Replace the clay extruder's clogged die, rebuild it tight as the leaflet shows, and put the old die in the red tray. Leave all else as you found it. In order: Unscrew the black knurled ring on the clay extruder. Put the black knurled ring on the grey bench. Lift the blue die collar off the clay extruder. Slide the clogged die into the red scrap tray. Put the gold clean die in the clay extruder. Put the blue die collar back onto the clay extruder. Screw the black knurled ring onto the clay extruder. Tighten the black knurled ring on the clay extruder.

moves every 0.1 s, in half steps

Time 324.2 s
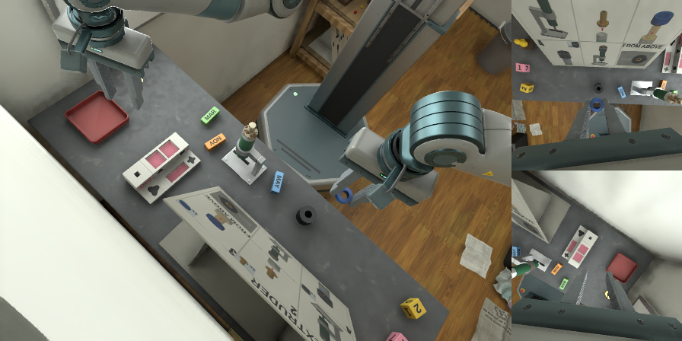C566 R462641333499600499405500531044e530601379 L569637289500600500415500552030e654572279

R488460476491508509500e479492509
R487448466488510512500e477488508
R487436457486512514500e475486508
R494428448482514515500e471486510
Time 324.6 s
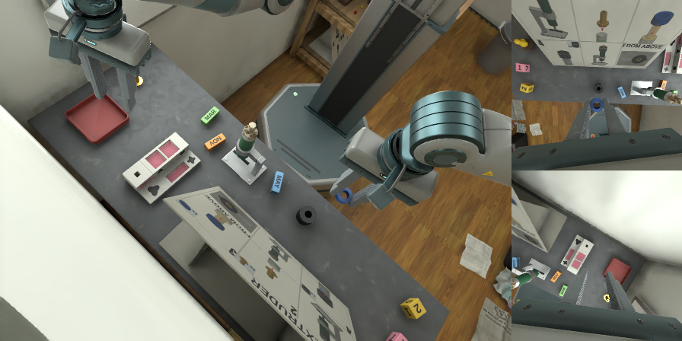C566 R460633327492599493407495536044e526600381 L569637289500600500415500552030e654572279

R501422443480514515500e468486515
R513420437478514516500e464486518
R526420433478512514500e462484518
R540424433477510510500e461484520
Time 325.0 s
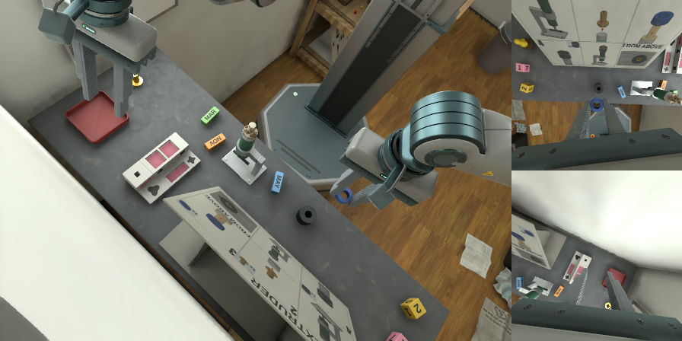C566 R461620317482597483411491544044e521598384 L569637289500600500415500552030e654572279

R557434435479508505500e461484522
R576448440480506501500e461484524
R591464448483506496500e462486526
R605482460487504494500e460486528
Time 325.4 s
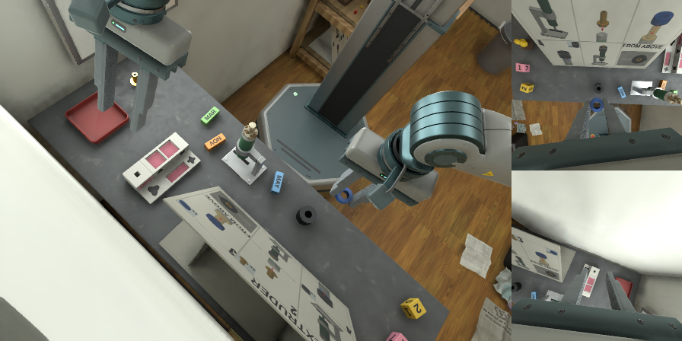C566 R472611306478594474413493549044e515596388 L569637289500600500415500552030e654572279

R615500472492504489500e462486528
R621518487498502486500e462484530
R624536505504502483500e462484530
R623550524509504482500e464486530
